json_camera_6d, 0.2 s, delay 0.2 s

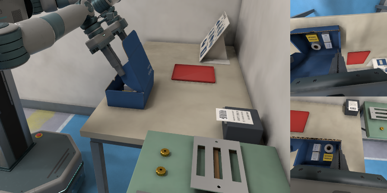R -91 -96 924, 52 79 31, -27 50 -82, 2. L -50 -199 1099, 52 78 34, 14 -47 87, 2. Base. Camera 1313, -1 -87 -50
{"right": {"position": [-0.091, -0.096, 0.924], "rotation": [0.809, -0.340, -0.479, -0.274, 0.503, -0.820], "gripper": 0.002}, "left": {"position": [-0.050, -0.199, 1.099], "rotation": [-0.841, 0.407, 0.357, 0.141, -0.473, 0.870], "gripper": 0.002}, "base": [0.000, 0.000, 0.000]}

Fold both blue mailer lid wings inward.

{"right": {"position": [-0.109, -0.074, 0.940], "rotation": [0.641, -0.535, -0.550, -0.261, 0.521, -0.813], "gripper": 0.004}, "left": {"position": [-0.068, -0.177, 1.117], "rotation": [-0.675, 0.599, 0.431, 0.152, -0.458, 0.876], "gripper": 0.003}, "base": [0.000, 0.000, 0.000]}
